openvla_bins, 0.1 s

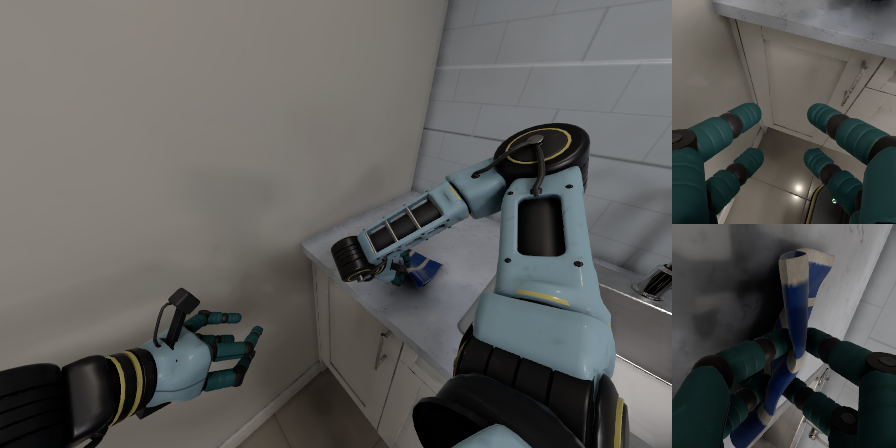R 169 103 588, 63 17 76, 24 -97 2, 1, tips 18 0 129, 19 17 130, -19 2 129, -19 -15 130. L -151 178 353, 38 15 91, 87 27 -41, 30, tips 19 23 131, 19 -23 131, -19 -23 131, -19 23 131. Camera 452, 0 -84 -55

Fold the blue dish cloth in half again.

127 129 128 129 129 127 0 128 128 128 128 128 128 128 128 128 128 128 128 128 128 128 128 128 128 68 128 128 128 128 128 128 128 128 128 128 128 128
